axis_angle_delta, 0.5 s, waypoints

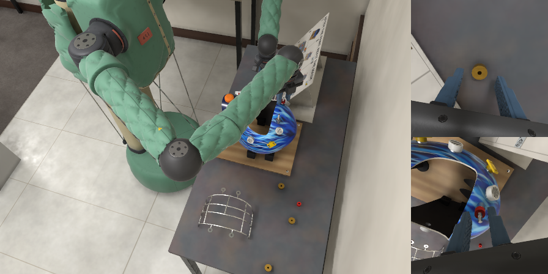R 710 -14 997, 0 0 -100, 69 72 0, 25. L 549 260 761, 0 0 -100, -87 50 0, 48. Base. Camera 881 -822 2044, -30 44 -85, 90 43 -10

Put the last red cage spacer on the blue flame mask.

right position: 2.9 -4.4 5.7; rotation: -0.01 -0.01 1.00 5.1; gripper: 3.8
left position: 0.0 0.0 0.0
